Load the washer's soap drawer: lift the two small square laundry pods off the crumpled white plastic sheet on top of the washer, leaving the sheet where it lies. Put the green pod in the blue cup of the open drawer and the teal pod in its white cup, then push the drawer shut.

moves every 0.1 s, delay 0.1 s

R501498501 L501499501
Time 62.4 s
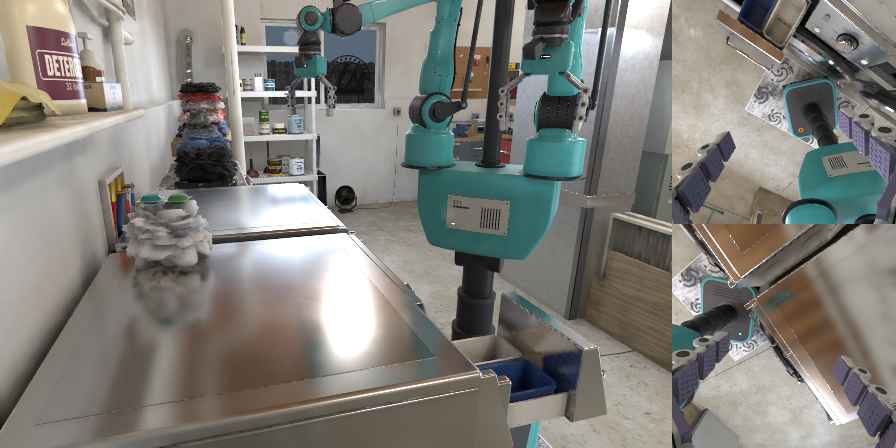C516 R483514583500600500413500550116e584424604 L600516472500600500413500549116e653423559

R501499500 L502499500
R499499498500501501500 L502500500500501500495
R497501493499502501500 L504501498500502501500
R493502489499504502496 L506503497499503501495
R490504484498505502500 L509504494499504501500
R487505480498507503493 L510506493499505501494
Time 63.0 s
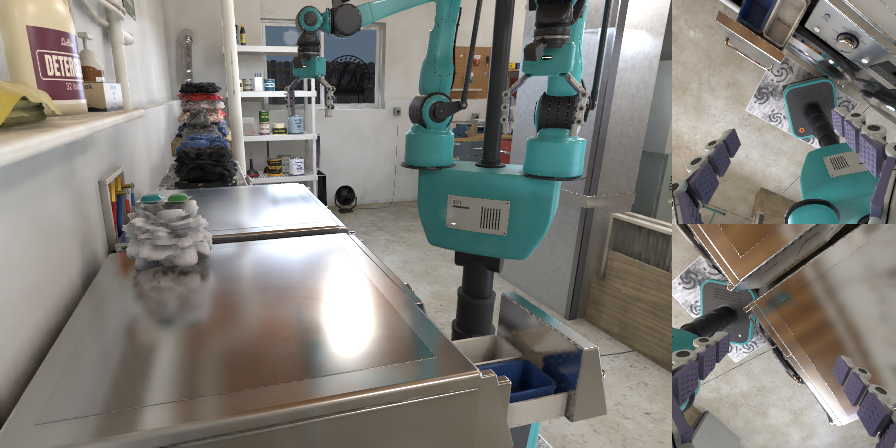C516 R482514581499600499414499552116e583424604 L601517471500600500414500551104e653423559

R483506475497508504504 L512508492498507502500
R479508471497510505500 L513510490498508502493
R476509467497511505497 L516511489498509503500
R474509464497512506493 L517512487498509503492
R473509460496512506500 L519513486498510503500
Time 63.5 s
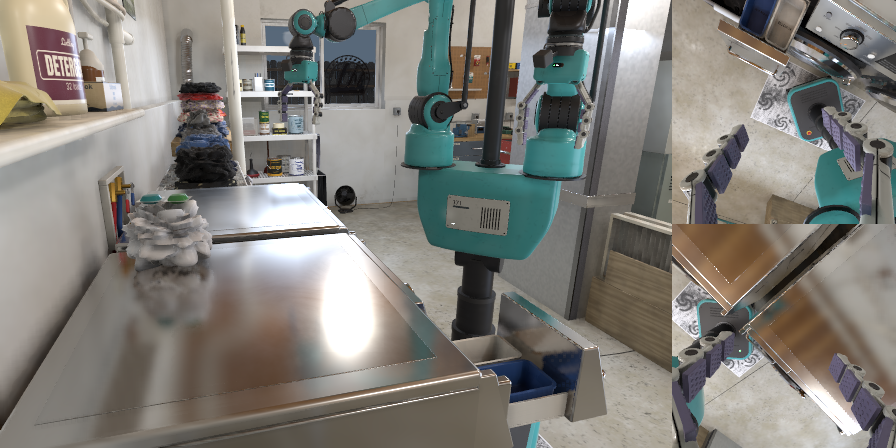C516 R474518571493600497421497562109e575423602 L605521468497600498419499559089e652423558

R472510457495513507496 L520513485497511503491
R471511455495514507500 L521514484497511503500
R469511454495515507497 L522515483497512503492
R467511452495516507500 L523516483497512503500
R466511451495516507496 L523517483497512503491
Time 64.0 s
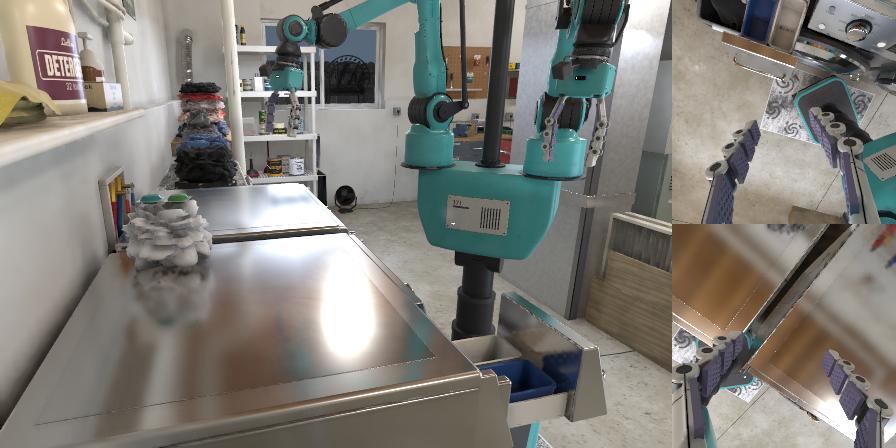C516 R462522553484599494435494576094e563424597 L613527461492600496429497571056e651423555

R466512450495516508500 L523517483497512503500
R466513450495516508497 L523517483497513503492
R468513450495515508500 L522516483497513503500
R469512451495515507496 L523516483497513503492
R469511452495515507500 L522516484497512503500
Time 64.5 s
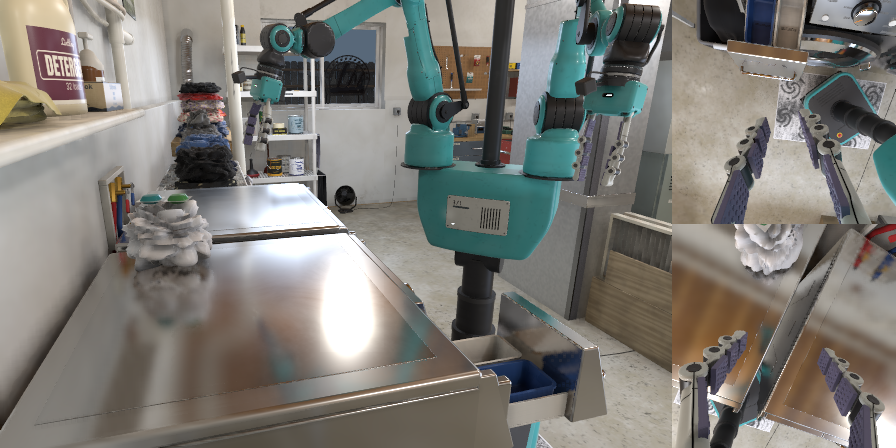C516 R448528533473596493454493589087e549428587 L622534454486599494443497582036e650424548

R470511453495515507497 L522516485497512503494
R470510456496514507500 L521515485497511503500
R470510459496514507500 L520514486498511502494
R471509462496513507500 L519513486498510502500
R473508464496512506495 L517512487498509502500
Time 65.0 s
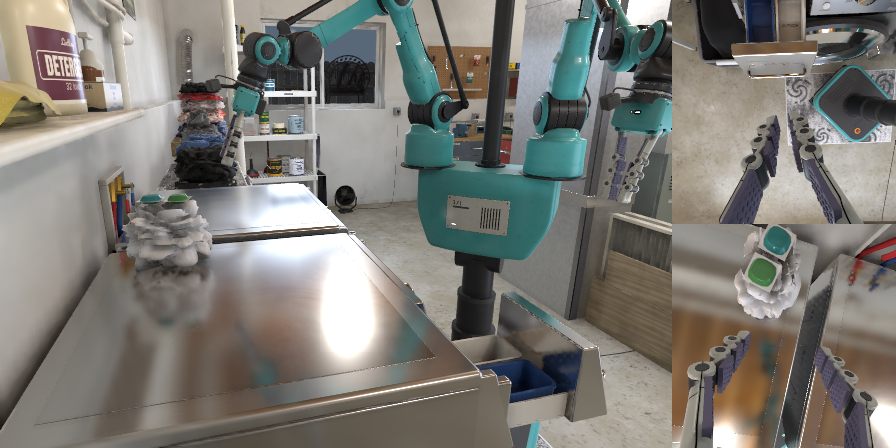C516 R436534514463593495474495597079e538436575 L631541447480598493458498591010e651426538

R476507468496510506500 L515511488498508502497
R479507471497509505500 L514510490498508502489
R482506475497508504500 L512508491498507502500
R485505479498507504500 L511507493499506501500
R489503484498505503500 L508505495499504501500
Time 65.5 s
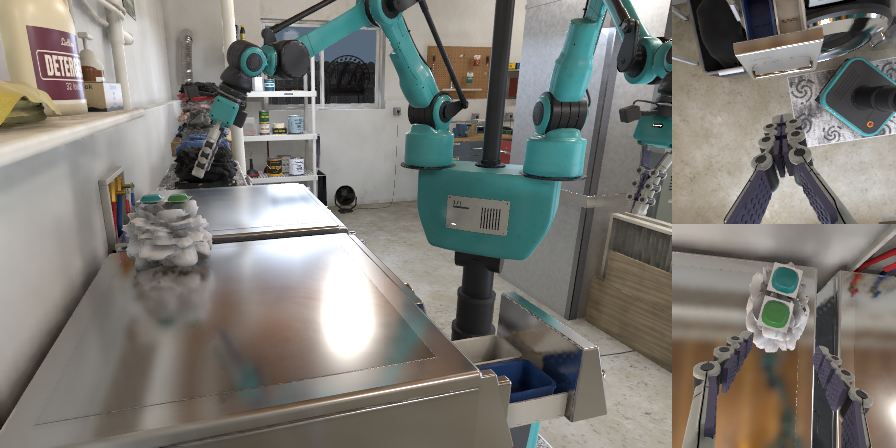C516 R426537500455589497490498599074e530445565 L637546442476597493470499595000e652428531

R494501488499504502503 L505503497499503501500
R497499493499502501503 L503501499
R499499497499501501503
R500499500499500501497
hold
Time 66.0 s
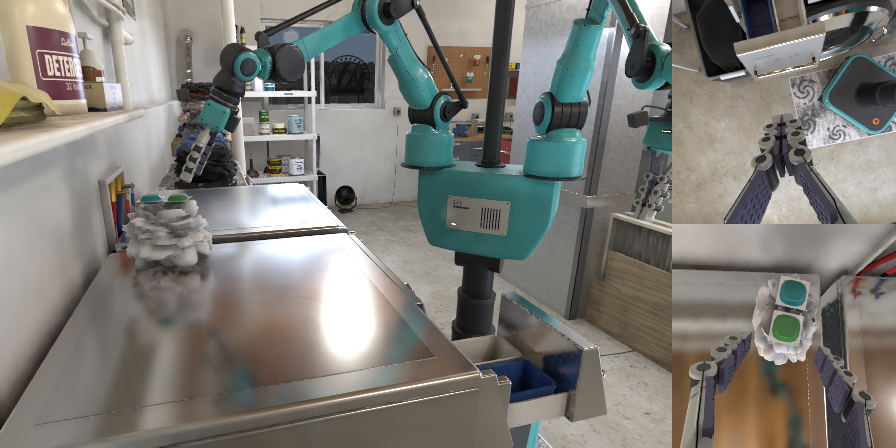C516 R422539495453588498495500600077e528449562 L639548440475597493474500596000e653429528

R501498501500500500500
hold
hold
hold
hold
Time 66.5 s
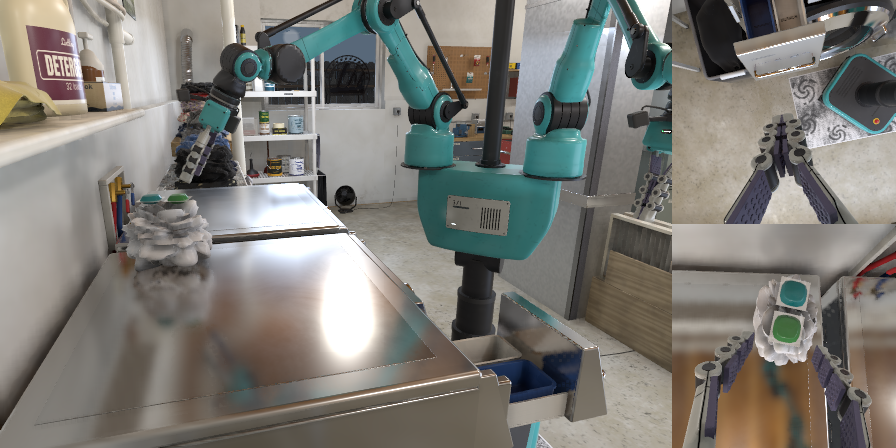C516 R422539495453588498495500600073e528449562 L639548440475597493474500596000e653429528

hold
R501497502 L501498502
R501497503 L501497502
hold
hold
R501498501 L501498501
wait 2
R500499501
R499500501
R498502501500500500503
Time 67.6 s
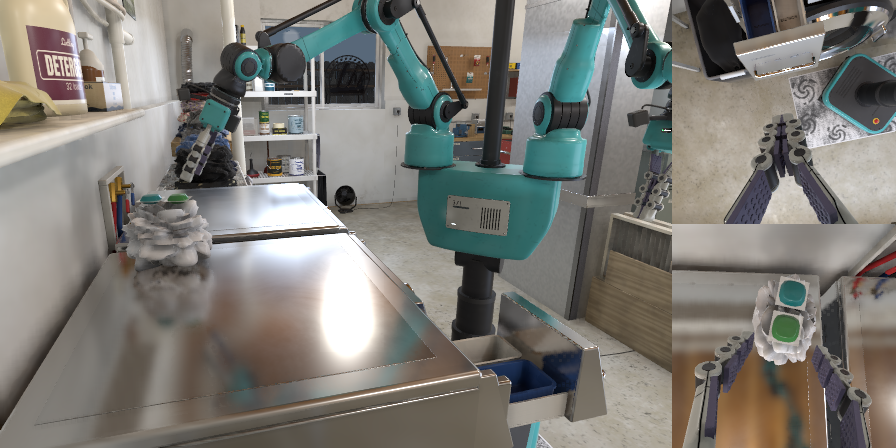C516 R422538495453588498495500600073e528448562 L639548441475597493474500596000e653429528

R497503501
R497504501
R497505502500500500496
R497505502
R497505501
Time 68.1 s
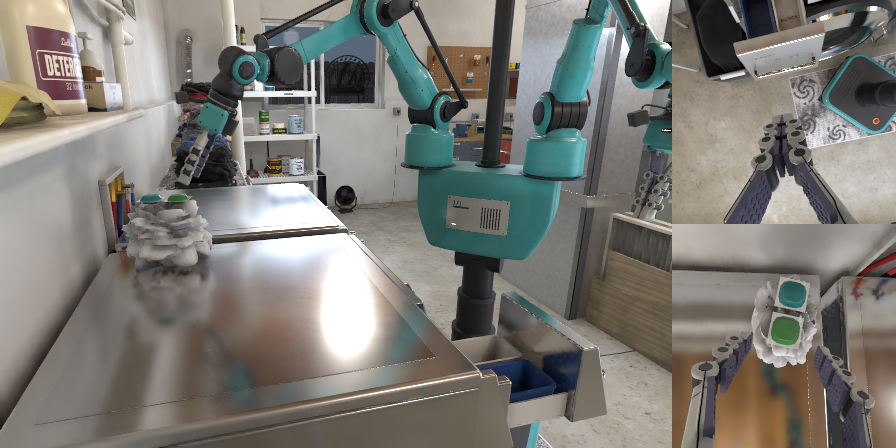C516 R421540495453588498495500600073e527450561 L639548441475597493474500596000e653429528

R497505501
R497505501
R496505501500500500497
R496505501
R497505501
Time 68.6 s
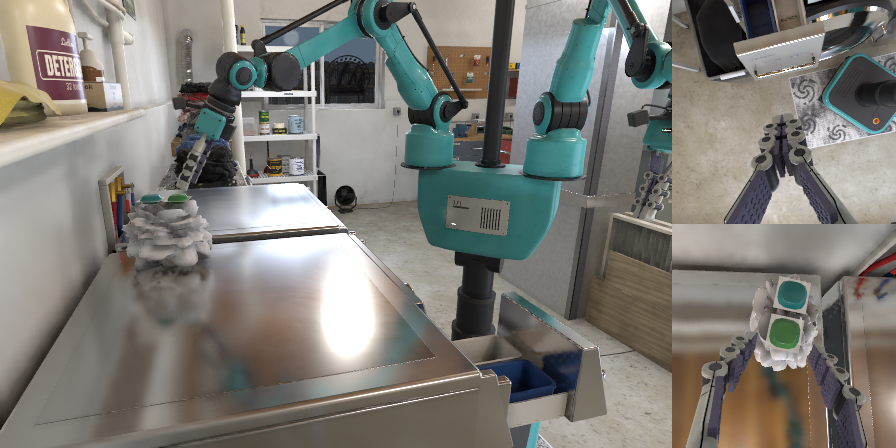C516 R419543495453588498495500600067e525451561 L639548441475597493474500596000e653429528

R497505501
R497505501
R497504501
R497504501500500500503
R497504501500500500503
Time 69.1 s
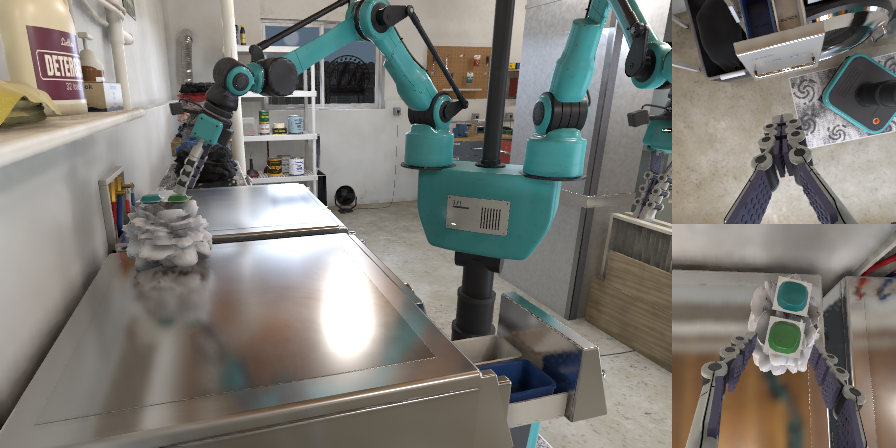C516 R418546495453588498495500600067e524453560 L639548441475597493474500596000e653429528

R497505502500500500503
R497505502500500500496
R497504502
R497504502499500500497
R497504501
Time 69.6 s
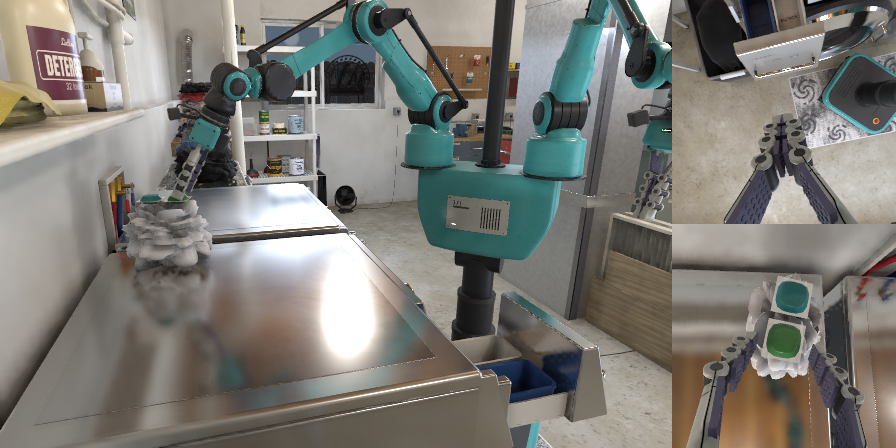C516 R416548495453588498495499600065e522455559 L639548441475597493474500596000e653429528

R497505501
R497505500
R497504501
R497503501
R498501501
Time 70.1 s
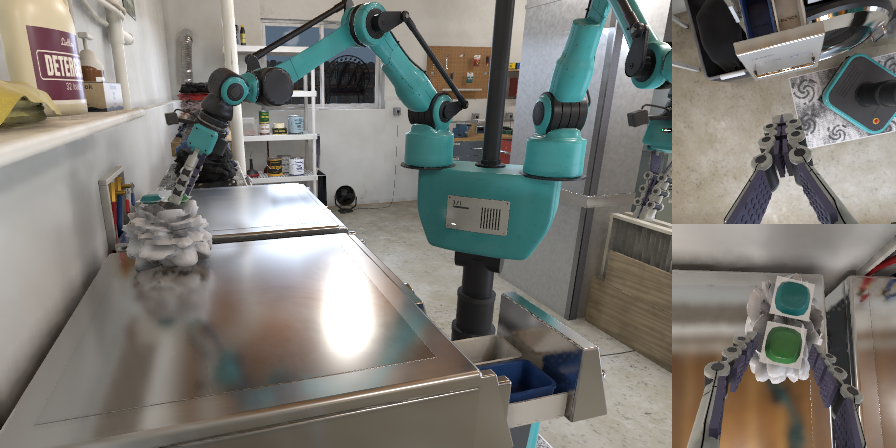C516 R415551495453588498495500600063e521457559 L639548441475597493474500596000e653429528

R501498501
hold
hold
hold
hold
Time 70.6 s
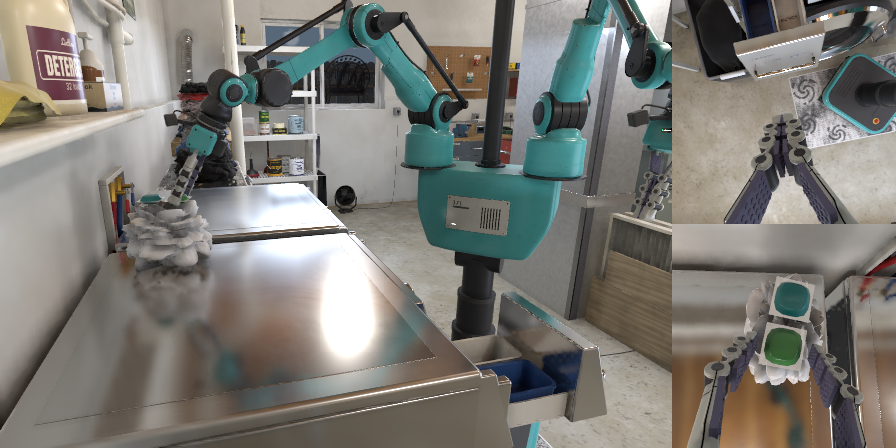C516 R414551495453588498495500600063e521457559 L639548441475597493474500596000e653429528

hold
hold
R500498501500500500491
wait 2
R501499500
R501499500500500500491
hold
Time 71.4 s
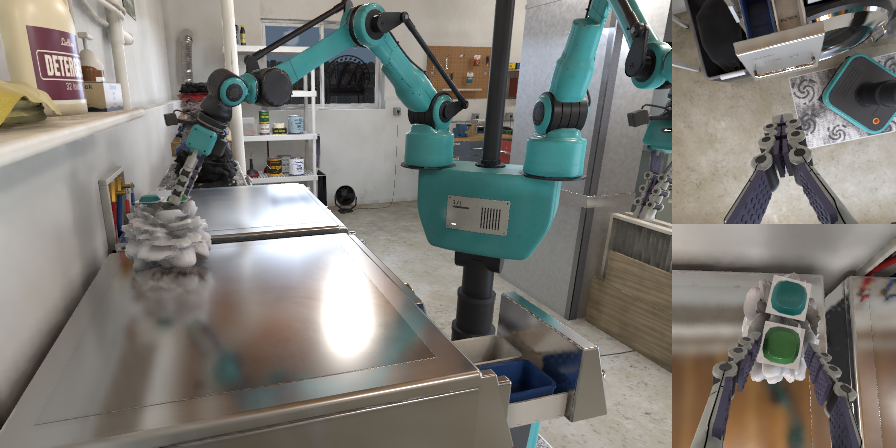C516 R414551496453588498495500600055e521457559 L639548441475597493474500596000e653429528

hold
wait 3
R500499501500500500493
hold
R500499501500500500493
hold
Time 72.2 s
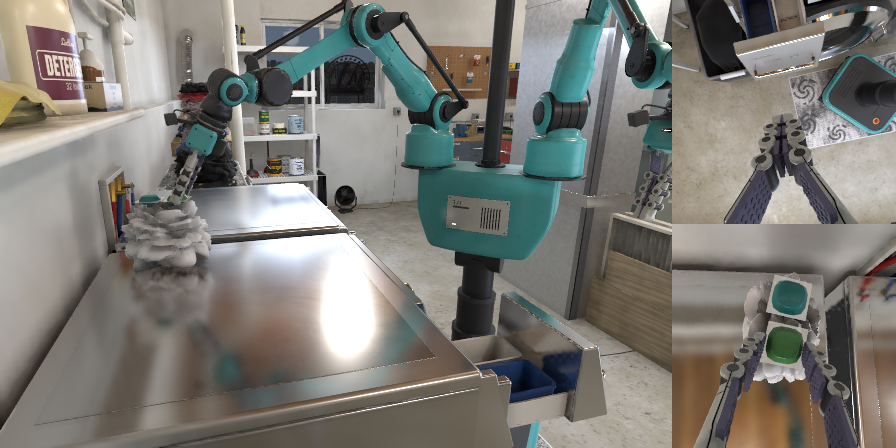C516 R415551495453588498495500600044e521457559 L639548441475597493474500596000e653429528

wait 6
R501496501
R502494502
R503489501
R505485501
R507481500
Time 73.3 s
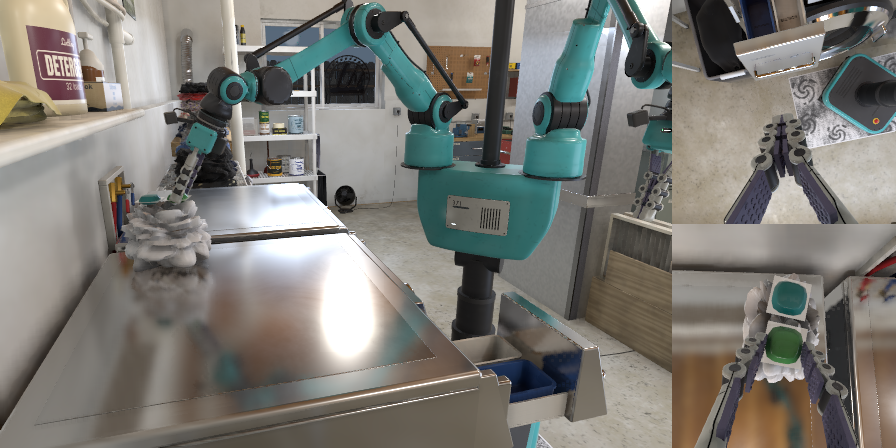C516 R415550495453588498495500600043e521456559 L639548441475597493474500596000e653429528

R507479501
R507479501
R506481501
R505484501
R504488501
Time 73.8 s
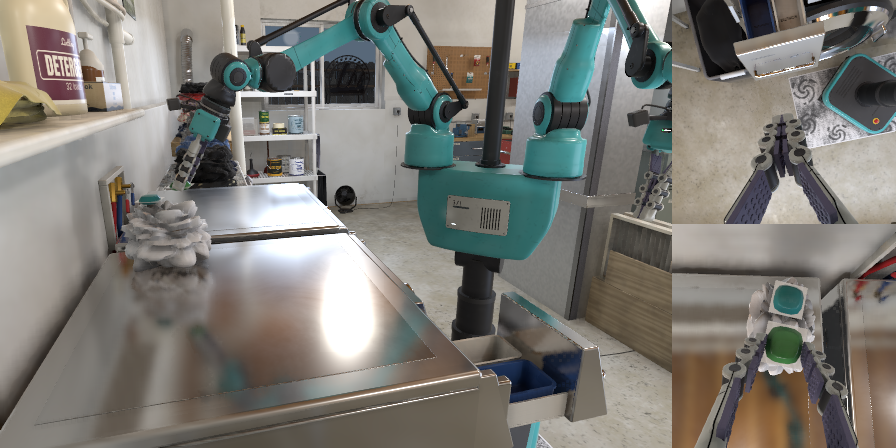C516 R417543495453588498495500600043e524453561 L639548441475597493474500596000e653429528

R503492501
hold
hold
hold
R502498500
R503498499500499500500
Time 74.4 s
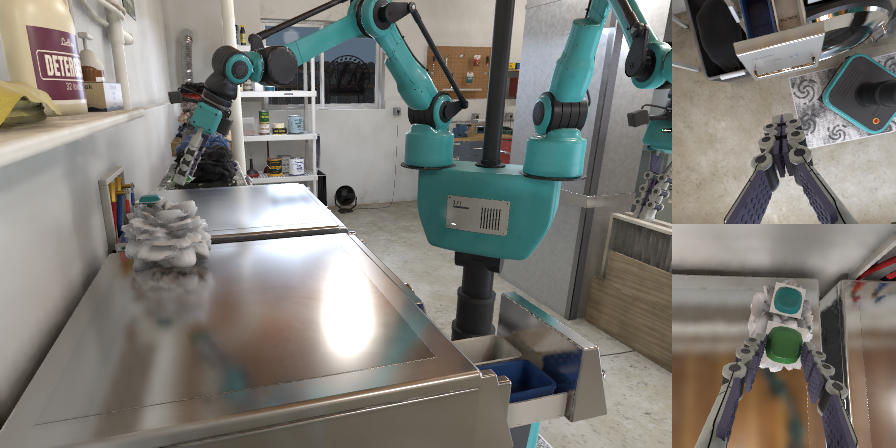C516 R418540495453588498495500600043e525451561 L639548441475597493474500596000e653429528

R506498498500498500500
R509498497500497500500
R513498495500496500500
R516498494500495500500
R520498492500494500500
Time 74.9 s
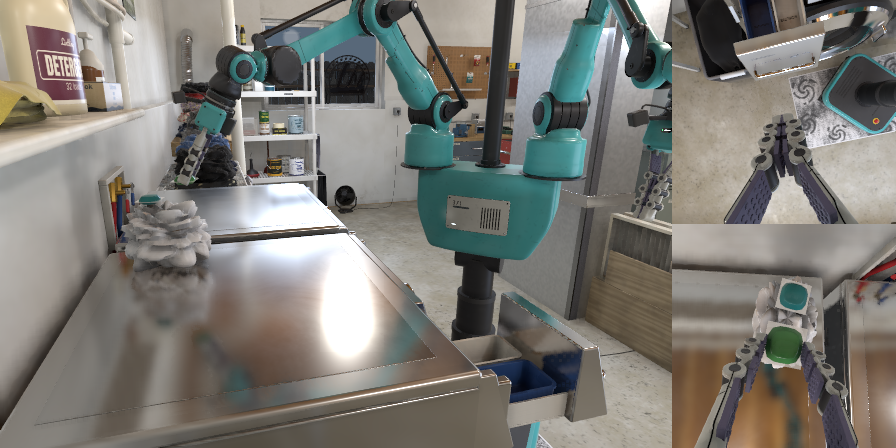C516 R421540494453588496492500600043e526450561 L639548441475597493474500596000e653429528

R523497491500493499500
R526497490500492499500
R529498489500491499500
R532498488500490499500
R535498488500489499500
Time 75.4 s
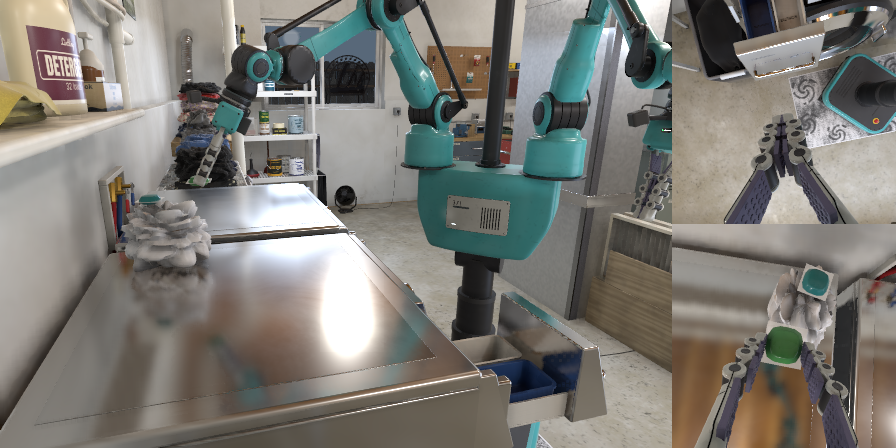C516 R431540489454589492481500598043e531446562 L639548441475597493474500596000e653429528

R537499487500488498500
R539499486500487498500
R541499485500487498500
R543500483501486498500
R545501482501486498500
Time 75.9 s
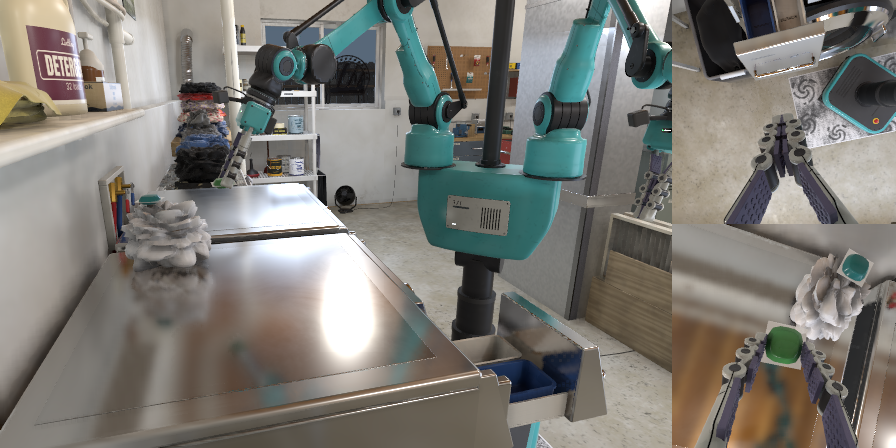C516 R446540483458589484464500593043e538442563 L639548441475597493474500596000e653429528

R546502481501485498500
R548503481500485498500
R550503480500484498500
R551503481501484498500
R552502480501483498500
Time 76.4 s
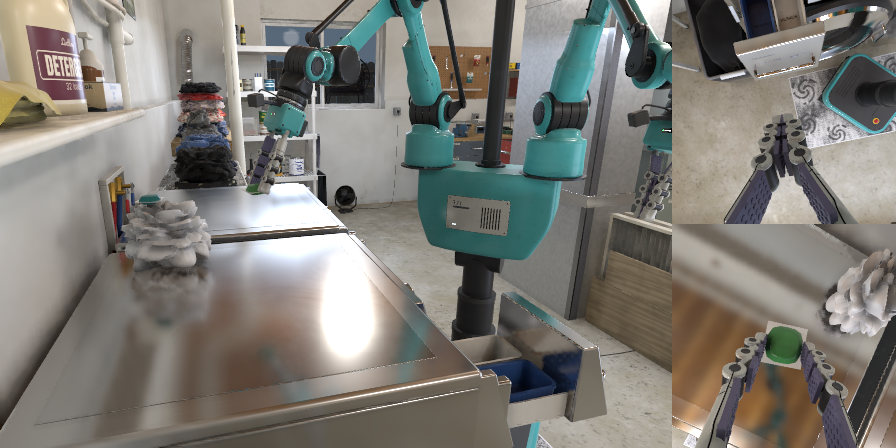C516 R465541475464590477445500584043e544438564 L639548440475597493474500596000e653429528

R553502480501483498500
R554503479501482499500
R555506479501482499500
R556508478501482498500
R555509478501482498500
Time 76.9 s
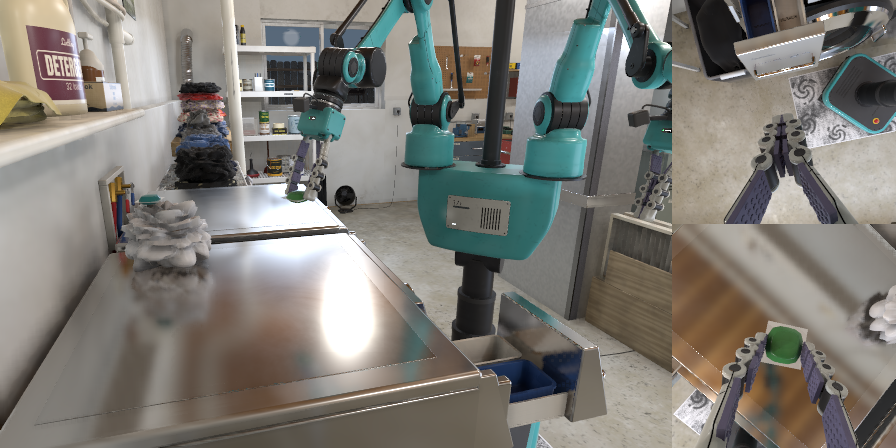C516 R487543466472591471427499568043e551436563 L639548440475597493474500596000e653429528

R555508478501482498500
R554507478501482499500
R555508477501482498500
R555509477501482498500
R554511477501482498500
